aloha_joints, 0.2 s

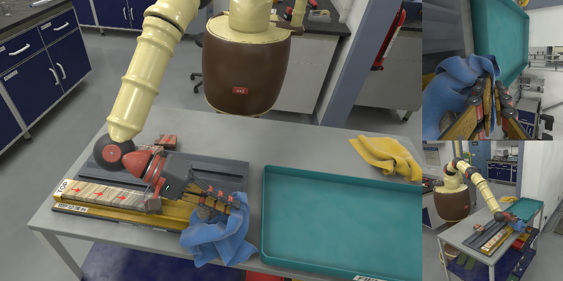R joints 18 68 24 40 60 84 135, 767 12 83, 1 90 -44, 1 44 90, 3. Torso joints 271. Base. Camera 1110 5 583, -74 -9 -67, -15 99 3
[0.314, 1.189, 0.412, 0.705, 1.043, 1.469, 2.364, 0.02, 0.271, 0.000, 0.000, 0.000]

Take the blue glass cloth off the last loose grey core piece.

[0.310, 1.190, 0.413, 0.705, 1.047, 1.467, 2.363, 0.00, 0.271, 0.000, 0.000, 0.000]
